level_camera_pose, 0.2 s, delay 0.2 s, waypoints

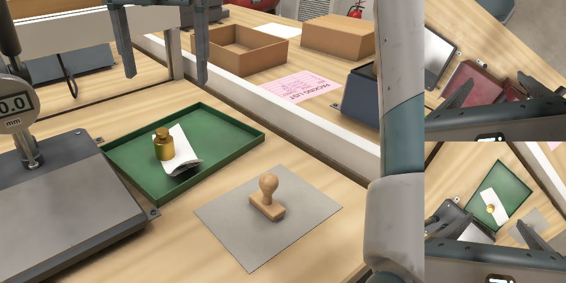R -91 220 533, 0 100 0, 96 0 -29, 128. L -465 164 38, 0 100 0, -17 0 -99, 128. Camera 409, -2 57 82, 100 3 0
R477555383500600500596500471128 L384541259500600500483500401128

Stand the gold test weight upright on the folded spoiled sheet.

done
